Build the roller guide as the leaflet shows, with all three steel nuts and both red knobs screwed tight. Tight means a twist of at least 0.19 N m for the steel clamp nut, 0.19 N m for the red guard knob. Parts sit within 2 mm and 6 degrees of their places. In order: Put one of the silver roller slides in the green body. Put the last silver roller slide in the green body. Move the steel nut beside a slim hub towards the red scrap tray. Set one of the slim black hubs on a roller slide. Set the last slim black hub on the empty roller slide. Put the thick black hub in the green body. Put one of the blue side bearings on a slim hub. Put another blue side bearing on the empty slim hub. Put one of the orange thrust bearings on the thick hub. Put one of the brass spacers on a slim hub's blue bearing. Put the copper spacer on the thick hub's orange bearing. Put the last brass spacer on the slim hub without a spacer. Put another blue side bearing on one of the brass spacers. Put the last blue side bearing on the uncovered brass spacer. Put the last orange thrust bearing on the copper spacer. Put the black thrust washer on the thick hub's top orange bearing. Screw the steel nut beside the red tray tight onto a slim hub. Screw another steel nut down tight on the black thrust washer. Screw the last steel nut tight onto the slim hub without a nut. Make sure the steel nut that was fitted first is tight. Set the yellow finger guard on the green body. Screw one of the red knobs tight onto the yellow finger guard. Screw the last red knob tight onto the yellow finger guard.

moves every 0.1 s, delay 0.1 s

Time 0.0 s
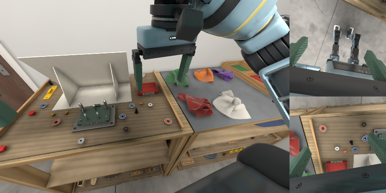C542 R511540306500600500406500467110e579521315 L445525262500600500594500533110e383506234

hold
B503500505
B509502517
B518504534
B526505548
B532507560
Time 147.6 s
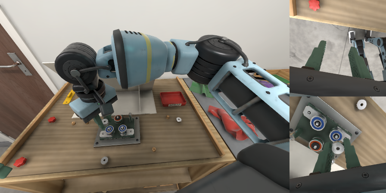C542 R466578301500600500442500418023e542526314 L412574264500600500600500501045e363539208

hold
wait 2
R502503501
R503507501
R503510501
R502511501
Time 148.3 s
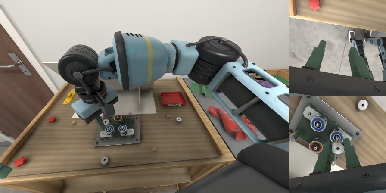C542 R467580301500600500442500418023e543528315 L412574264500600500600500501045e363539208

R501511501
R501511500
R500509500e499500500
R499506500e499498500
Re499500500
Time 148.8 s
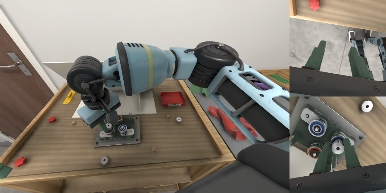C542 R467585301500600500442500418023e543529315 L412574264500600500600500501045e363539208

hold
hold
hold
R500502501500524500500
R499502500500548500500
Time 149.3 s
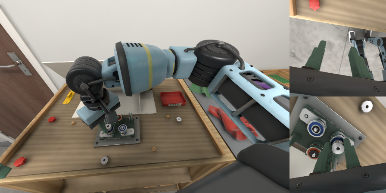C542 R467585301500600500431500427023e543529315 L412573264500600500600500501045e363539208

R499502500500556500500
R499502501500558500500e500491498
R499502501500558500500
R499502501501559500500
R500502501500559500500
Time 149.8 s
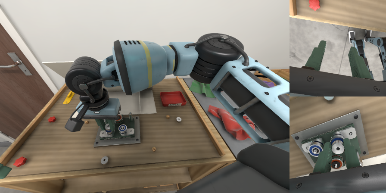C542 R466585301500600500403500526023e542525314 L412573264500600500600500501045e363539208

R500502501500557500500
R500502501500557499500e499490497
R500502501500558499500
R500502501500558499500
R500502501500558500500
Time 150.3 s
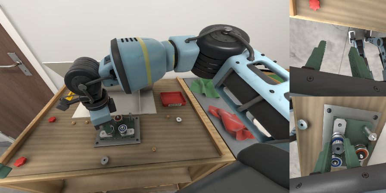C542 R466585302500600500477500597023e542521313 L412574264500600500600500501045e363539208

R500502501500557500500e497487495
R501502501500557499500
R501502501500558499500
R501502500500558499500
R501502500500557500500
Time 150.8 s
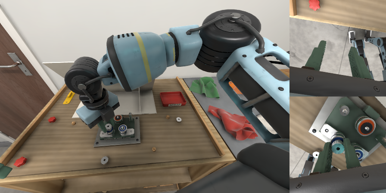C542 R466586302500600500575500567023e541514310 L412574264500600500600500501045e363539208

R502502500500558500500e497486493
R501502500500557499500
R501502500500558499500
R501502500500557500500
R501501500500557500500
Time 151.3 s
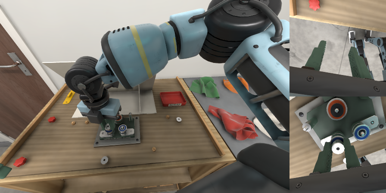C542 R467585302500600500594500465023e540507307 L412574264500600500600500501045e363539208

R501499500500557499500e494482488
R500497500500553499500
R500496500500534500500
hold
R500496500500502500500
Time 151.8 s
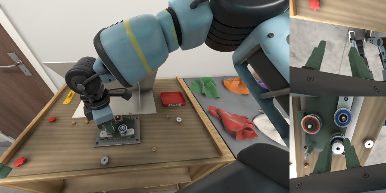C542 R467586302500600499547499412023e538501302 L412574264500600500600500501045e363539208

hold
hold
R500496500500500500514
R500496500500500500511
hold
R500502500
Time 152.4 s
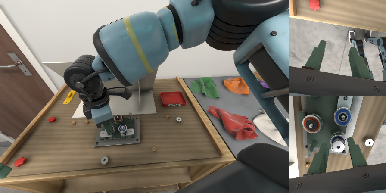C542 R467584302500600500546500411034e538500302 L412574264500600500600500501045e363539208

R500502500500496500500
R500501500500476500500
R500501499500454500500
R500501499500445500500
R500501500500443500500
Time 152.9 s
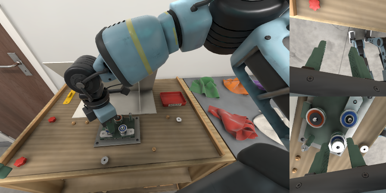C542 R467585302500600500581500442034e540505306 L412574264500600500600500501045e363539208

R499501500500443500500
R499501499500443500500e502513507
R500501500500443500500
R500501500500442500500
R500501500500442500500
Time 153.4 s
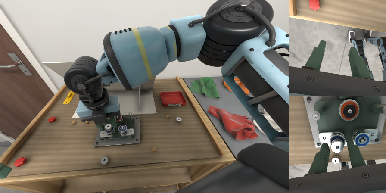C542 R467585302501600500590499544034e542514310 L412574264500600500600500501045e363539208

R500501499500442500500e501512505
R500501500500443500500
R500500500500443500500
R500499500500443500500e501508503
R500499500499442500500
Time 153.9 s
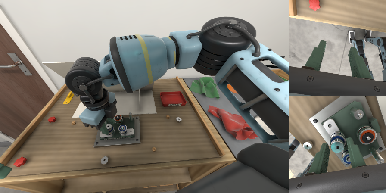C542 R467585302500600500502500600034e542520313 L412574264500600500600500501045e363539208

R500500500500443500500
R500501500500443500500
R500501500500443500500
R500500500500443500500e501507502
R500500500500443500500
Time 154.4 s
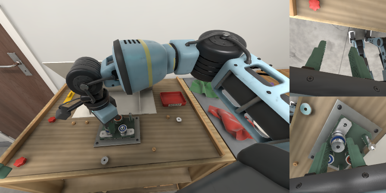C542 R467585302500600500413500549034e543525314 L412574264500600500600500501045e363539208

R500499500500442500500
R500500500500442500500
R500500500500443499500e499506501
R500500500500443499500
R500500500500443500500
